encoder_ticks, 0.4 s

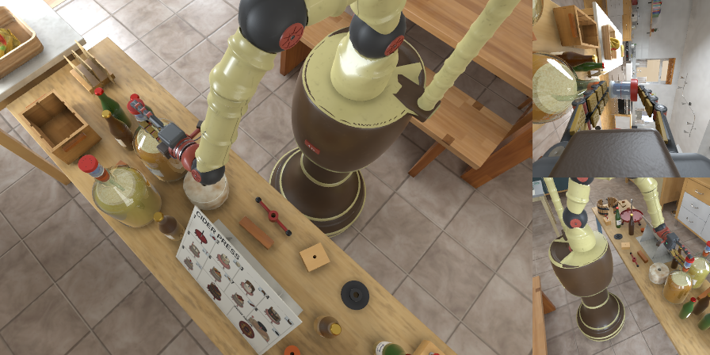R joints 12 21 58 79 -98 76 68, 525 -377 358, 0 -99 -17, 0 -17 99, 67. Torso joints 375. Base. Camera 669 226 1191, -27 -25 -93, -68 74 0
2185,2290,2705,2950,935,2916,2827,67,375,0,0,2048

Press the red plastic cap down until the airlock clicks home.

2185,2294,2706,2948,936,2914,2829,67,375,0,0,2048
